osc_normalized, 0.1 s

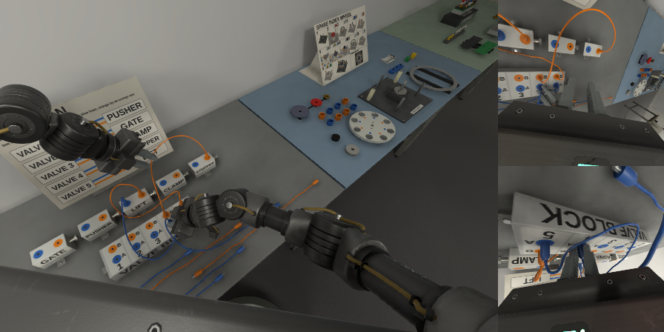R 373 293 59, 5 71 -71, -100 7 0, 11. L 470 344 246, 42 -28 -86, 58 -65 49, 22. Base. Camera 123 10 752, 59 8 -81, 14 -99 0

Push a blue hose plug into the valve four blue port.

[0.000, -0.003, 0.000, 0.000, 0.000, 0.000, 0.99, 0.000, 0.000, 0.000, 0.000, 0.000, 0.000, 0.59, 0.000, 0.000, 0.000]
